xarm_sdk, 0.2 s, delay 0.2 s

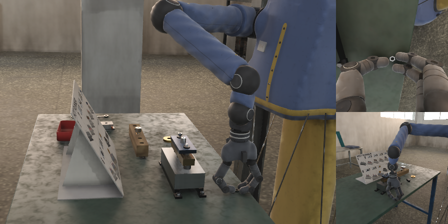R 494 372 3, -6 1 -100, -98 19 7, 11, tips 0 -19 158, 15 17 161, -15 12 158. Base. Camera 1184 1355 604, -39 -88 -29, -92 39 5
arm.set_servo_cartesian([493.9, 372.5, 3.3, 176.2, 0.0, -101.2])
arm.set_gripper_position(59)
arm.move_thumb(0.0, -18.5, 158.4)
arm.move_index(15.2, 17.4, 161.0)
arm.move_middle(-15.2, 11.8, 158.2)
base.move(0.0, 0.0, 0.0)

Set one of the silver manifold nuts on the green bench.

arm.set_servo_cartesian([493.8, 372.3, 3.4, 176.2, 0.0, -101.2])
arm.set_gripper_position(100)
arm.move_thumb(0.0, -21.1, 158.7)
arm.move_index(15.2, 19.5, 160.1)
arm.move_middle(-15.2, 18.8, 159.9)
